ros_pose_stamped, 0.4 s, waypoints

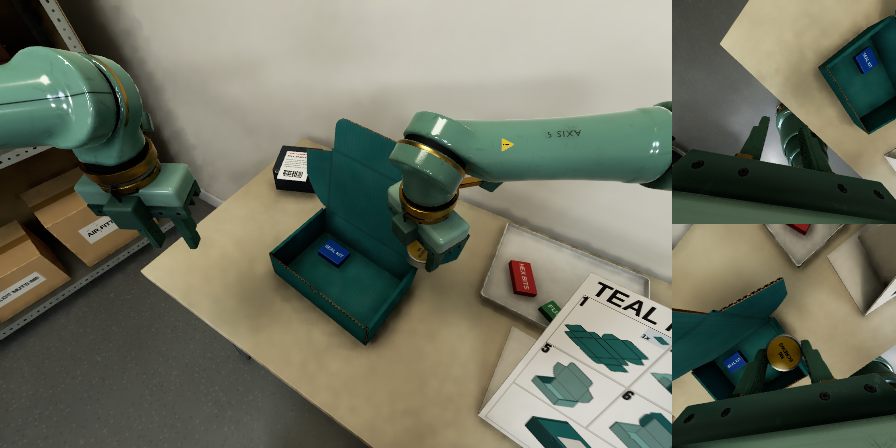R 421 -135 203, 9 -16 -98, -87 -49 0, 47. L 400 228 263, 3 1 -100, -3 -100 -1, 40. Base. Head 0 50. Camera 136 0 611, 64 0 -77, 0 -100 0
right_pose: {position: {x: 0.4209, y: -0.1347, z: 0.2030}, orientation: {x: 0.860, y: -0.502, z: 0.079, w: 0.045}}
right_gripper: {position: 0.0469}
left_pose: {position: {x: 0.4005, y: 0.2280, z: 0.2627}, orientation: {x: -1.000, y: 0.016, z: -0.014, w: 0.004}}
left_gripper: {position: 0.0402}
base: {forward: 0.0000, left: 0.0000, turn_left: 0.000}
head: {pan: 0.001, tilt: 0.873}

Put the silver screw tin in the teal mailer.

right_pose: {position: {x: 0.4731, y: -0.0779, z: 0.1232}, orientation: {x: 0.932, y: -0.342, z: 0.115, w: 0.043}}
right_gripper: {position: 0.0409}
left_pose: {position: {x: 0.4004, y: 0.2280, z: 0.2626}, orientation: {x: -1.000, y: 0.016, z: -0.013, w: 0.003}}
